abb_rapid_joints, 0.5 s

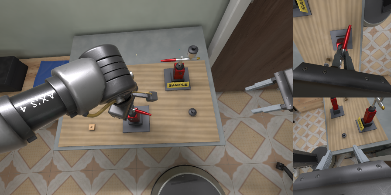R joints 69 52 -58 113 -70 11 -112, 499 -194 194, 10 66 -74, 99 -14 0, 66. L joints 114 22 -126 97 -62 19 -135, 552 211 171, 0 0 -100, -89 46 1, 11. Torso joints 730. Camera 386 139 683, 36 1 -93, -17 -98 -8
T_ROB_R: MoveAbsJ [68.8,52.4,-58.3,113.3,-69.6,10.8,-111.8], vmax, fine, tool0;
T_ROB_R: g_MoveTo 65.8;
T_ROB_L: MoveAbsJ [114.3,21.9,-125.8,97.1,-61.6,19.3,-134.6], vmax, fine, tool0;
T_ROB_L: g_MoveTo 11.2;
Set_torso [730.1];

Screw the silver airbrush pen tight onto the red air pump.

T_ROB_L: MoveAbsJ [115.6,21.0,-128.6,97.2,-58.8,20.7,-159.3], vmax, fine, tool0;
T_ROB_L: g_MoveTo 44.2;
